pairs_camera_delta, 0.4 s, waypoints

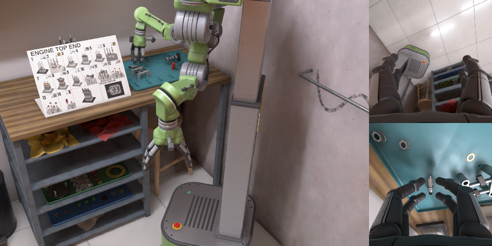R -265 -348 2251, -18 85 50, 33 53 -78, 20, tips 18 -18 147, 18 18 147, -18 19 146, -18 -19 147. L -57 134 1374, -3 84 54, -99 5 -13, 126, tips 18 74 147, 18 -74 147, -18 -74 147, -18 74 147. Base. Camera 1782, 2 -84 -54

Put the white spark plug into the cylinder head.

R: position x=-7 y=+1 z=-2 rotation rx=-9.9 ry=-14.9 rz=+22.7 grip=+1 thumb thumb_x=+0 thumb_y=+0 thumb_z=+0 index index_x=+0 index_y=+0 index_z=+0 middle middle_x=+0 middle_y=+0 middle_z=+0 ring ring_x=+0 ring_y=+0 ring_z=+0 | L: position x=+0 y=+0 z=+0 | base forward=+0 left=+0 turn_left=+0.0
